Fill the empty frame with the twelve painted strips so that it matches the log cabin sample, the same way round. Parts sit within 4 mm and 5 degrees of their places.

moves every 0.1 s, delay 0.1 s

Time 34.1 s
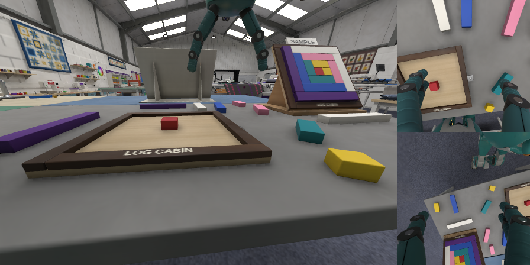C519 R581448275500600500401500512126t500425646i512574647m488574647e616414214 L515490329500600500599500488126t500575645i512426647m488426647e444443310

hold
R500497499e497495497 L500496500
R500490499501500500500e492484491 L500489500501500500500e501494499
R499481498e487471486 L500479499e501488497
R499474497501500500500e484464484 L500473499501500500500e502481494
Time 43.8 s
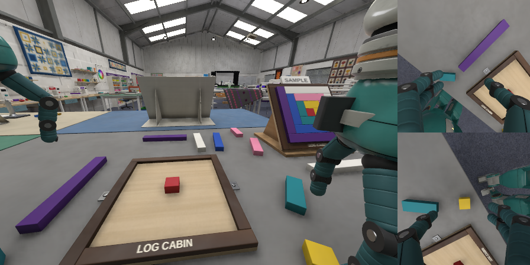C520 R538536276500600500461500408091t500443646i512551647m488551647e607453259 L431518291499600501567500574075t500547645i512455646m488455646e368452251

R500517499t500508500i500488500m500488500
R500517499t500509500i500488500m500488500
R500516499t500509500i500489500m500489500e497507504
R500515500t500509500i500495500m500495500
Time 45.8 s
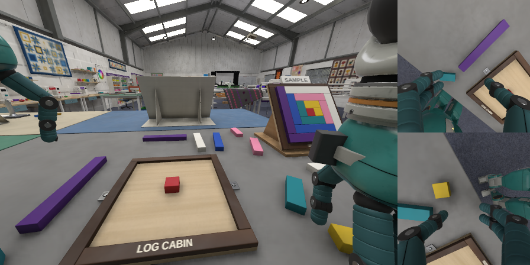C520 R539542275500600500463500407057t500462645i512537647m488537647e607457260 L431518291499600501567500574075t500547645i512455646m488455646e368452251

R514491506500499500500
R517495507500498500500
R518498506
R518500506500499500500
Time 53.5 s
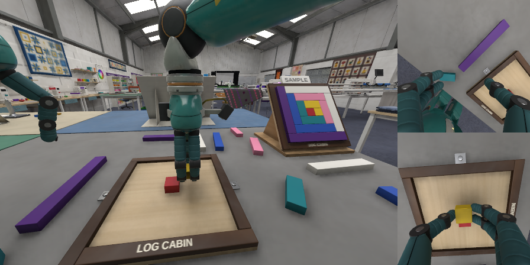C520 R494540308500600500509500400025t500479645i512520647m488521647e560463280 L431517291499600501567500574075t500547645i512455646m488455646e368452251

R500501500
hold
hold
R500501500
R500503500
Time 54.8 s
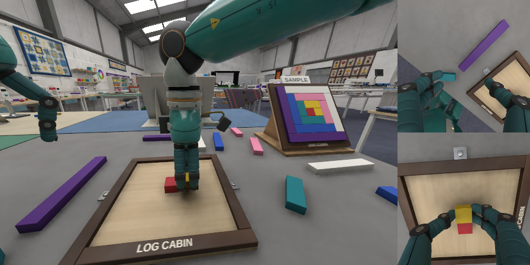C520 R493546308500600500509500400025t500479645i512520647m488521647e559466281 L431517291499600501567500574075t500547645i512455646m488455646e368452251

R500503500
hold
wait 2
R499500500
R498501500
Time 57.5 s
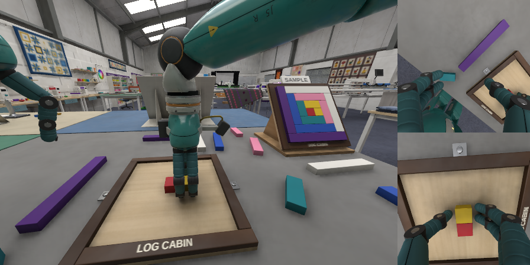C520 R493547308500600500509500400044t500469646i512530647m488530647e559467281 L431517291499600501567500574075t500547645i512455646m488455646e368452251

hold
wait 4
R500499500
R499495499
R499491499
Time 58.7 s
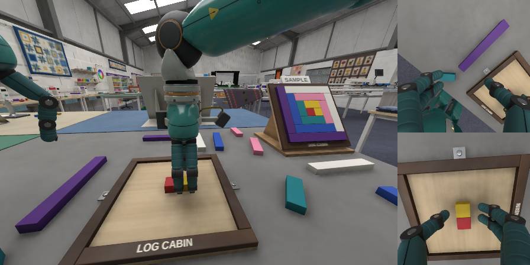C520 R492543307500600500509500400052t500465646i512534647m488534647e559464280 L431517291499600501567500574075t500547645i512455646m488455646e368452251

R500496501
hold
R500500500
hold
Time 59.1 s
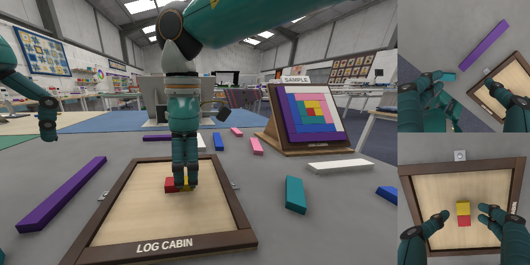C520 R493540308500600500509500400052t500465646i512534647m488534647e560463280 L431517291499600501567500574075t500547645i512455646m488455646e368452251

R501500500t500493500i500507500m500507500
R503498501t500485500i500515500m500516500
R506494501t500484500i500516500m500516500
R511490502500501500500
R517488502
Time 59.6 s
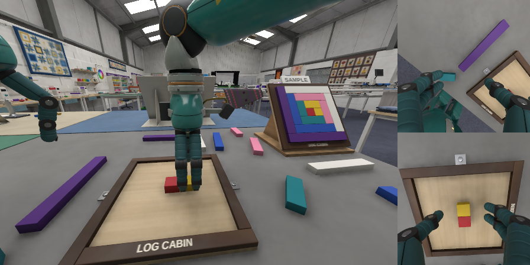C520 R495539308500600500509500400079t500451646i512547647m488548647e561462280 L431517291499600501567500574075t500547645i512455646m488455646e368452251

R524489500500502500500
R532492498500502500500
R540496497500502500500
R546498495500502500500
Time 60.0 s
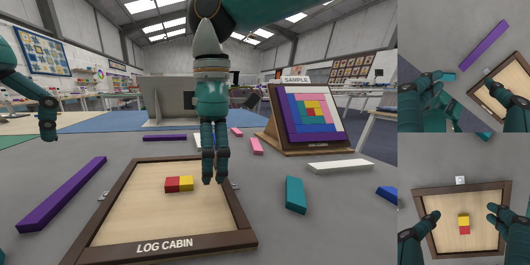C520 R507534308500600500506500400085t500448646i512551647m488551647e571459278 L431517291499600501567500574075t500547645i512455646m488455646e368452251

R549499494500503500500
R550498494
R551497494499502500500
R551497494499502500500
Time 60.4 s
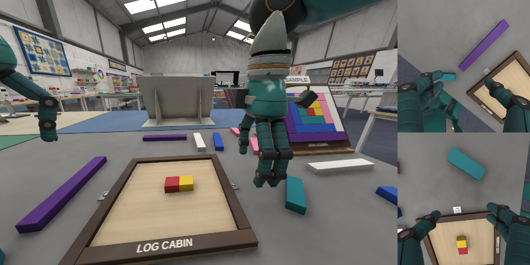C520 R528534305500600501503501400085t500448646i512551647m488551647e590457272 L431517291499600501567500574075t500547645i512455646m488455646e368452251

R552498493500502500500e538493473
R553499492500502499500
R552499492500503499500
R551500492
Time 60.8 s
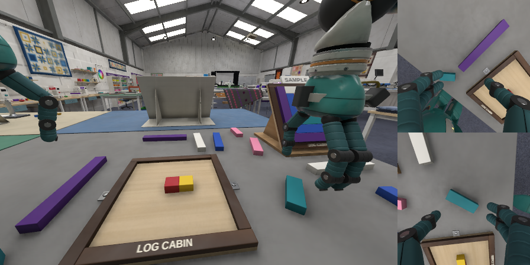C520 R551533302500600501499501400085t500448646i512551647m488551647e607455260 L431517291499600501567500574075t500547645i512455646m488455646e368452251

R551500493499502500500
R552500494499502500500
R552501495500502500500
R553502495500502500500e518497470
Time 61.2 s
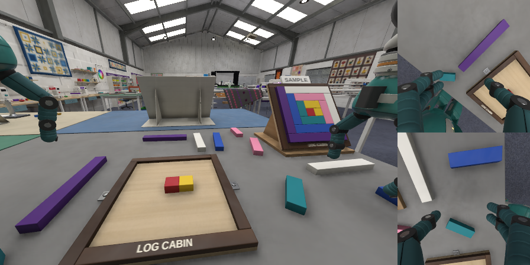C520 R574533299499600500496500400085t500448646i512551647m488551647e620455246 L431518291499600501567500574075t500547645i512455646m488455646e368452251

R552503495500503499500
R553502495500503499500
R553504494500502500500
R551505494500502500500
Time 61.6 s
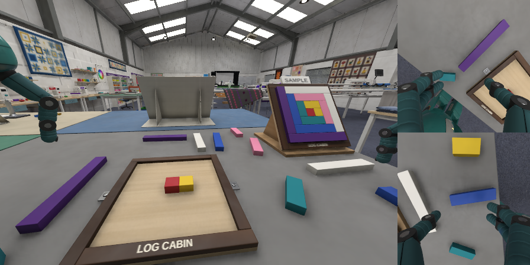C520 R597534296500600500492500400085t500448646i512551647m488551647e627454233 L431518291499600501567500574075t500547645i512455646m488455646e368452251

R548506493500502499500
R542507492500502499500
R535510493500502500500
R527512494500502500500
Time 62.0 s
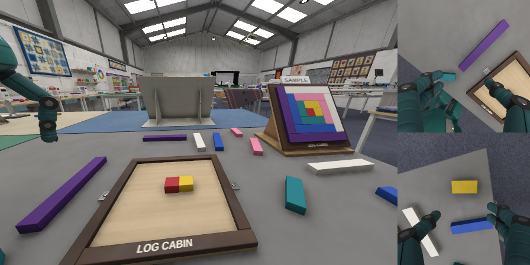C520 R617537293500600500489500401085t500448646i512551647m488551647e631455224 L431518291499600501567500574075t500547645i512455646m488455646e368452251

R521511495500502500500
R515509497
R509506498500501499500
R505503499
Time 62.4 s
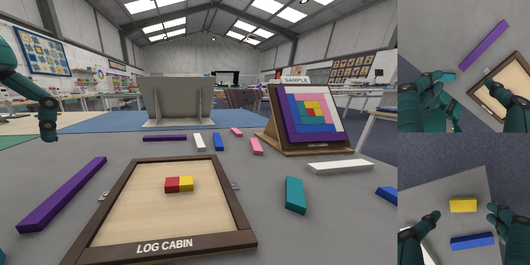C520 R626542291499600500487500401085t500448646i512551647m488551647e632457221 L431518291499600501567500574075t500547645i512455646m488455646e368452251

R502501500
hold
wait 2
R500502500
R499504500
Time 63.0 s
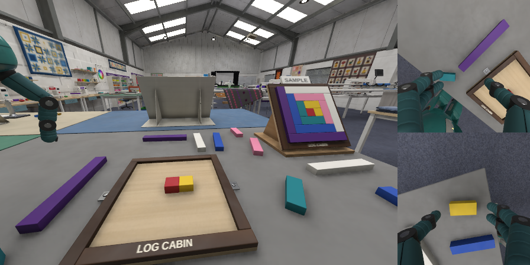C520 R626542291500600500487500401085t500448646i512551647m488551647e632457221 L431518291499600501567500574075t500547645i512455646m488455646e368452251

R499506500e499498503
R499506500
R499506501
R500505501
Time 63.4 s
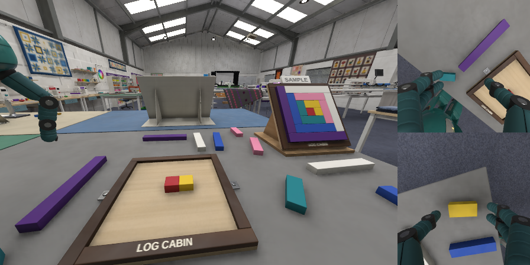C520 R626544291500600500487500401085t500448646i512551647m488551647e632456222 L431517291499600500567500574075t500547645i512455646m488455646e368452252

R500506500500501500500
R500506500
R500506500
R500506500
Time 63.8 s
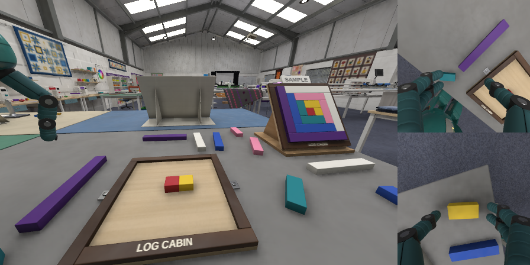C520 R626547291500600500486500401085t500448646i512551647m488551647e631457223 L431517291499600501567500574075t500547645i512455646m488455646e368452251

R500506500
R501505500
R500503500
hold
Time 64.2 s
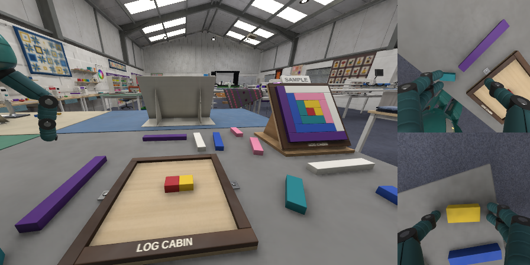C520 R626549291500600500486500401085t500448646i512551647m488551647e631458224 L431517291499600501567500574075t500547645i512455646m488455646e368452251

hold
R500500499
Rt500505500i500497500m500498500
Rt500506500i500496500m500496500
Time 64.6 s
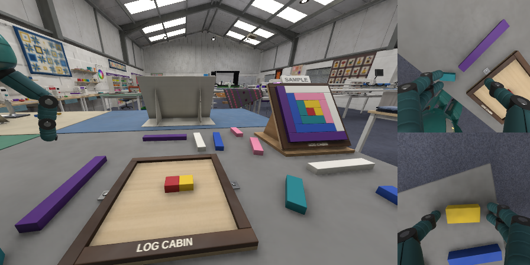C520 R626549291500600500486500401085t500448646i512551647m488551647e631458224 L431517291499600501567500574075t500547645i512455646m488455646e368452251

hold
Ri500496500m500496500
Ri500496500m500496500
Ri500496500m500496500
Rt500502500i500496500m500496500
Rt500503500i500495500m500496500
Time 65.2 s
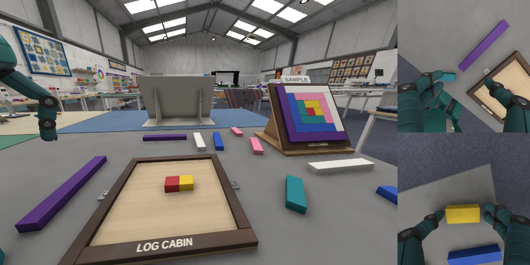C520 R626549291500600500486500401073t500454646i512544647m488544647e632458224 L431517291499600501567500574075t500547645i512455646m488455646e368452251

Ri500495500m500496500
Rt500504500i500495500m500495500
Rt500504500i500495500m500495500
Rt500504500i500495500m500495500
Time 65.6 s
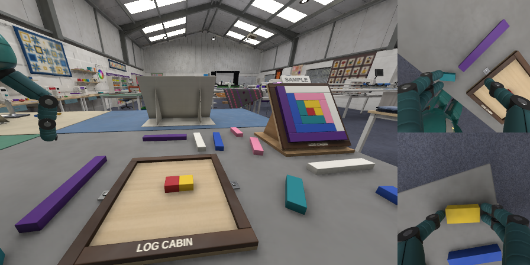C520 R626549291500600500486500401065t500457646i512539647m488540647e632458224 L431517291499600501567500574075t500547645i512455646m488455646e368452251

Rt500505500i500495500m500495500
Rt500505500i500495500m500495500
Rt500501500i500499500m500495500
Rt500502499i500498499m500498499
Rt500506499i500495499m500496499
Rt500512498i500492498m500493498
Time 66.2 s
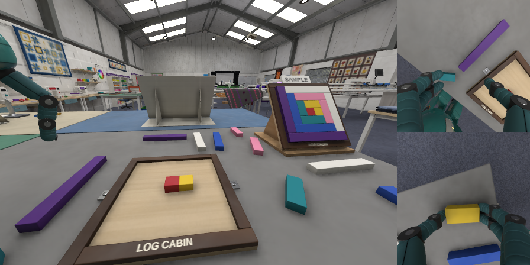C520 R626549291500600500486500401057t500460646i512535647m488534647e632458224 L431517291499600501567500574075t500547645i512455646m488455646e368452251

Rt500513498i500491499m500492499
Rm500491499
Ri500491499
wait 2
R500498501
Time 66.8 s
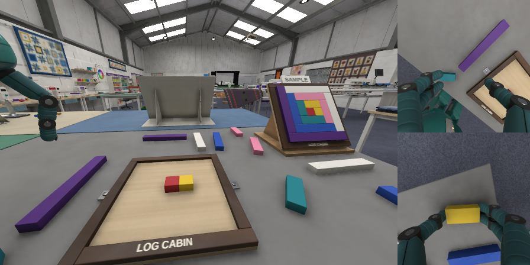C520 R626549291500600500486500401055t500462645i512534647m488534647e632458224 L431517291499600501567500574075t500547645i512455646m488455646e368452251

R500496501
R500492500
R500488499
R499484500
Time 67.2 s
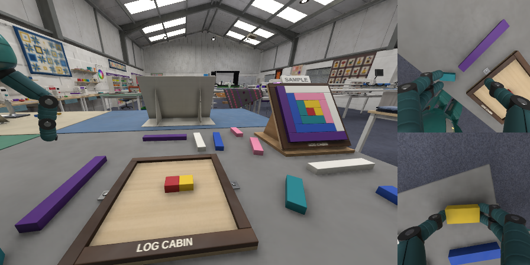C520 R626547291500600500486500401055t500462645i512534647m488534647e632458223 L431517291499600501567500574075t500547645i512455646m488455646e368452251

R497482501500499500500
R488485503500496500500
R478489504500494500500
R469491506500491500500
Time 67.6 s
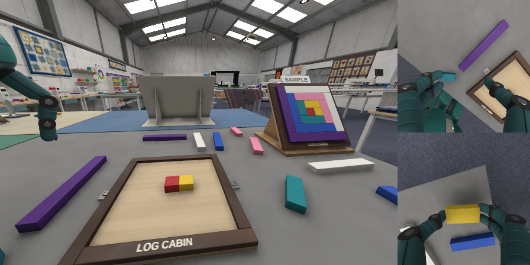C520 R624541291500600500489500401055t500462645i512534647m488534647e632455222 L431517291499600501567500574075t500547645i512455646m488455646e368452251

R464493507500488500500
R460495506500486501500
R458496506500484501500
R457497507500483500500e491498521
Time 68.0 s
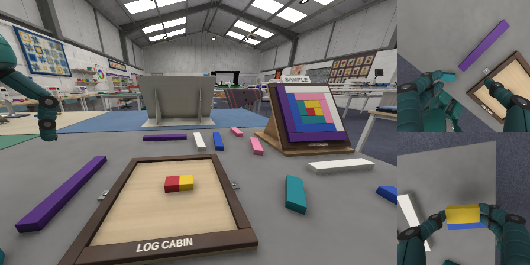C520 R608537294500600500506501400055t500462645i512534647m488534647e630455226 L431517291499600501567500574075t500547645i512455646m488455646e368452251

R456498509500483500500
R456497508500484500500
R456498506499484500500
R457497507500484501500
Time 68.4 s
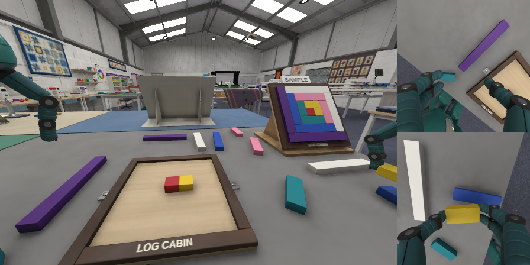C520 R589536297500600500531500405055t500462645i512534647m488534647e626455236 L431517291499600501567500574075t500547645i512455646m488455646e368452251

R457498508500483501500
R457499508500483500500e481500527
R459499507500484500500
R459499507500484500500
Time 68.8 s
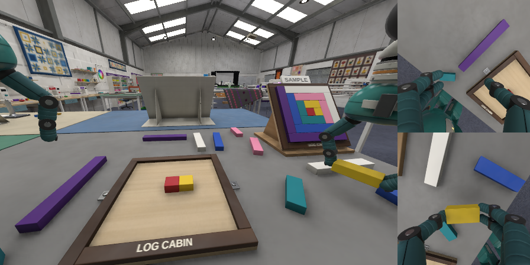C520 R570536301500600500554500416055t500462645i512534647m488534647e619456248 L431517291499600501567500574075t500547645i512455646m488455646e368452251

R457500507500484500500
R456500508500484501500
R457500508500483501500
R457500507501483500500
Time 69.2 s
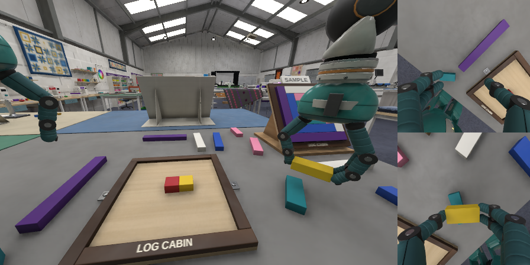C520 R551535304500600500573500431055t500462645i512534647m488534647e608458259 L431517291499600501567500574075t500547645i512455646m488455646e368452251

R458501507501484500500e468501522
R458501508500484500500
R458501508500484500500
R457501507500483501500
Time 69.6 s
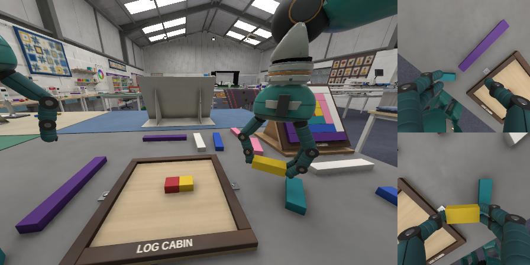C520 R533536308500600500588500452055t500462645i512534647m488534647e594459269 L431517291499600501567500574075t500547645i512455646m488455646e368452251

R457500507500483501500
R457500507501484500500
R457501508501484500500
R460502507500484500500
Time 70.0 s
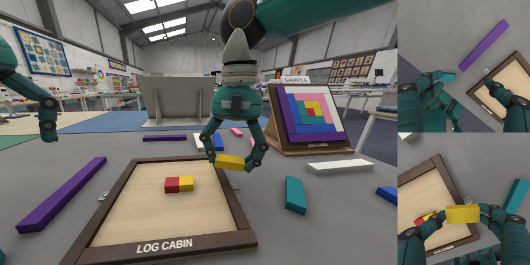C520 R514536311500600500597500476055t500462645i512534647m488534647e578462277 L431518291499600501567500574075t500547645i512455646m488455646e368452251

R464502506500484500500
R467502505501485501500
R471502504501488501500
R476503503500491500500
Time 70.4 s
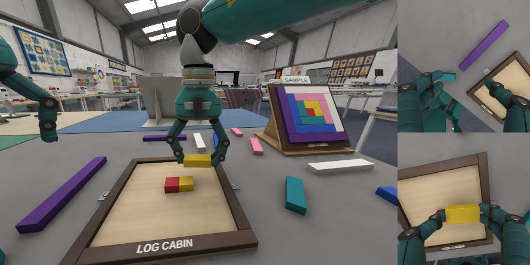C520 R497537314500600500600500500055t500462645i512534647m488534647e563465280 L431518291499600501567500574075t500547645i512455646m488455646e368452251

R480504503500494500500
R488507502501497500500
R496510501
R500509500
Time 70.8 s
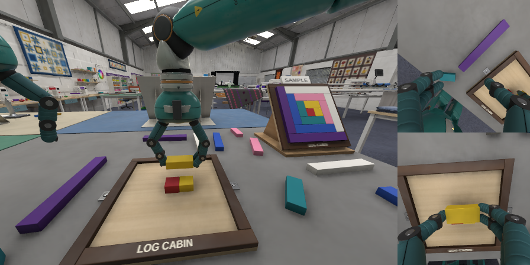C520 R489539315500600500600500510055t500462645i512534647m488534647e554467281 L431518291499600501567500574075t500547645i512455646m488455646e368452251

R500505500
hold
hold
hold
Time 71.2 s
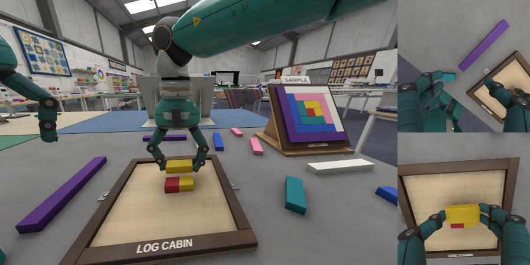C520 R489542315500600500600500510055t500462645i512534647m488534647e553469281 L431518291499600501567500574075t500547645i512455646m488455646e368452251

R500501500
R500503500
R499505500
R499505500
R500505500
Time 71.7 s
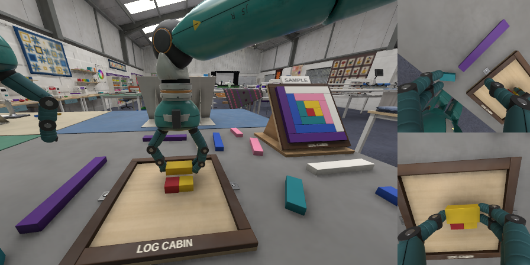C520 R488543315500600500600500510055t500462645i512534647m488534647e553469281 L431518291499600501567500574075t500547645i512455646m488455646e368452251

R501505501
R501506500
R500505499
R500505499
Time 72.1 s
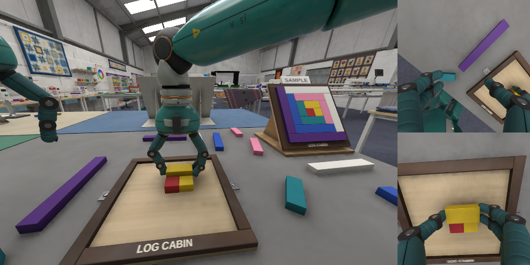C520 R489545315500600500600500510055t500462645i512534647m488534647e553471281 L431518291499600501567500574075t500547645i512455646m488455646e368452251

R500505500
hold
R500501501
hold
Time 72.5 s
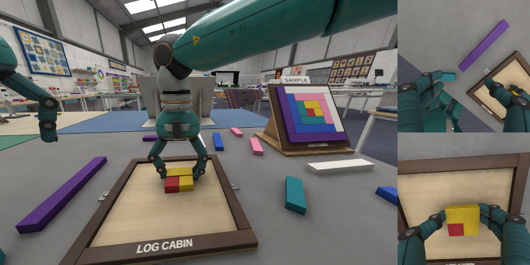C520 R489547315500600500600500510055t500462645i512534647m488534647e553472281 L431518291499600501567500574075t500547645i512455646m488455646e368452251

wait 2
R500500499
R500501499
hold
R499501499
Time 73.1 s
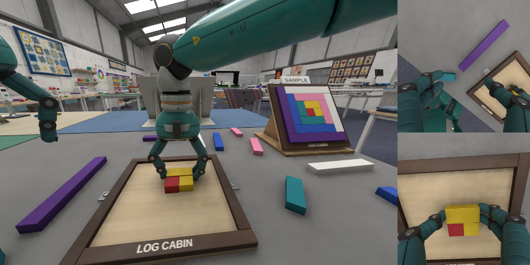C520 R489547315500600500600500510055t500462645i512534647m488534647e553472281 L431518291499600501567500574075t500547645i512455646m488455646e368452251

hold
R500501499
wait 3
Rt500506499i500495499m500496499
R500501500t500501500i500500501m500500501
Rt500498500i500502500m500502500
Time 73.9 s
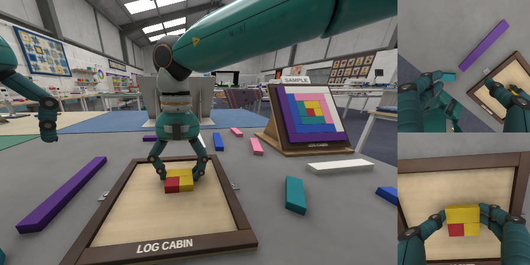C520 R488548315500600500600500510055t500462645i512534647m488534647e553472281 L431518291499600501567500574075t500547645i512455646m488455646e368452251

Rt500497500i500503500m500503500
Rt500496500i500504500m500504500
Rt500493500i500510500m500511500
Rt500491500i500516500m500516500
Rt500494500i500517499m500517499
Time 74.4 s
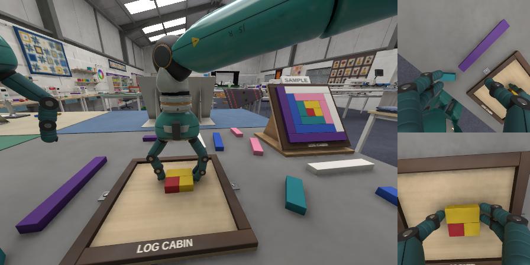C520 R488548315500600500600500510067t500455645i512539647m488539647e553472281 L431518291499600501567500574075t500547645i512455646m488455646e368452251

Ri500514499m500513499
Rm500508499
hold
Ri500497500m500496500
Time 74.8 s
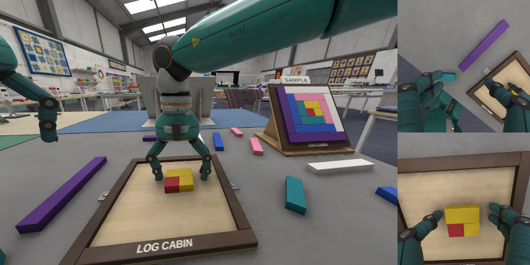C520 R488548315500600500600500510086t500451645i512555646m488554646e553472281 L431518291499600501567500574075t500547645i512455646m488455646e368452251

R500498500i500494501m500494501
R500494500i500493501m500494501
R500490500m500496501
R500487500m500498500
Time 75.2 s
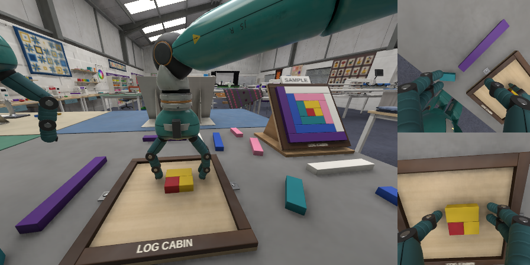C520 R488546315500600500600500510081t500451645i512550647m488550647e553471281 L431518291499600501567500574075t500547645i512455646m488455646e368452251

R500488500
R500490500
R500493500
hold
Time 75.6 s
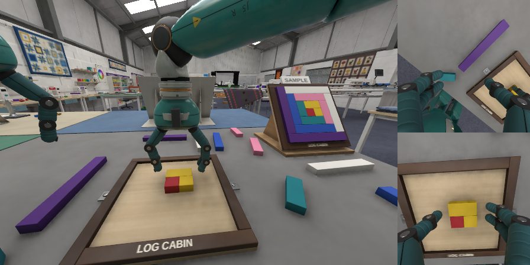C520 R488541315500600500600500510080t500451645i512548647m488548647e554469281 L431518291499600501567500574075t500547645i512455646m488455646e368452251

hold
hold
R503497499500498500500t500491500i500509500m500509500 L500501498t500505500i500494500m500494500
R508494499500495500500t500485500i500517500m500517500 L500502496499500499500
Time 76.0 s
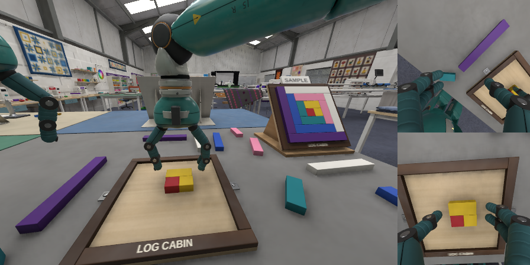C520 R489541315500600500599500510080t500451645i512548647m488548647e554468281 L431518291499600501567500574076t500547645i512454646m488454646e368452251

R515489498500490500500t500486500 L499505492i500495500m500495500
R523486497499487500500t500490500 L499507489499500498500
R532487494499485500500 L500509485498500498500
R539490492500484500500 L500511482498500498500
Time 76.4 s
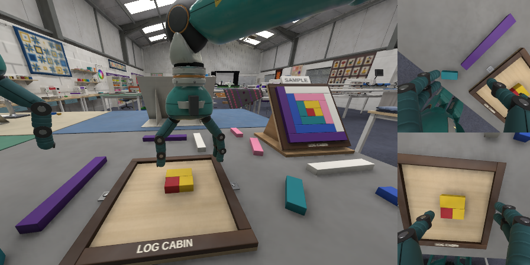C520 R497536314500600500597500526112t500435646i512564647m488564647e561465280 L431520287502600499567500574086t500552645i512449647m488449647e367452249

R543493491500484500500e542489492 L500513481498500498500
R545494491500485500500 L500514482498501498500
R544497491499485499500 L501515484498501498500
R543498492499484499500 L501515486498500498500
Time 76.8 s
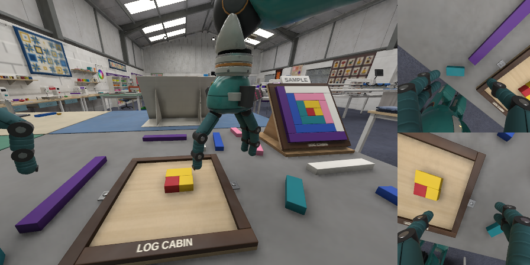C520 R516532309499600501588500548114t500434646i512565647m488565647e579461277 L431526279504600496568500574086t500552645i512449647m488449647e365452245

R544500492499484500500 L500517488498500498500
R544501492500485500500 L500519489498500498500
R542507492500485500500 L500520491498500498500
R539513494499484500500 L500520492498500498500
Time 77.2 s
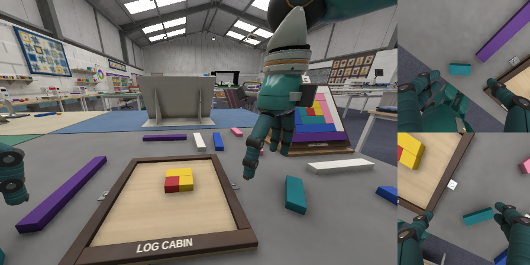C520 R535533306500600500574500568114t500434646i512565647m488565647e596460269 L431534273507599493567500574086t500552645i512449647m488449647e364454243

R531518495499484499500 L500518493498500498500
R522520497500486499500 L501515495498500498500
R514516498500489500500 L500510497499500498500
R509510499500493500500 L500505498
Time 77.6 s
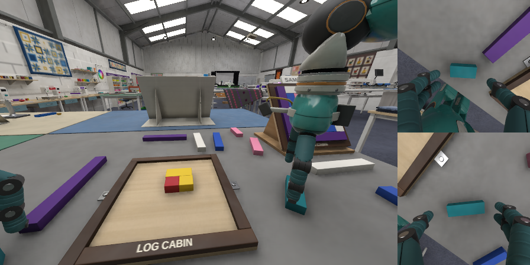C520 R547540304500600500557500582114t500434646i512565647m488565647e606463263 L432541271510599490568500574086t500552645i512449647m488449647e364456244

R504504500500497500500
hold
hold
hold
L500502500
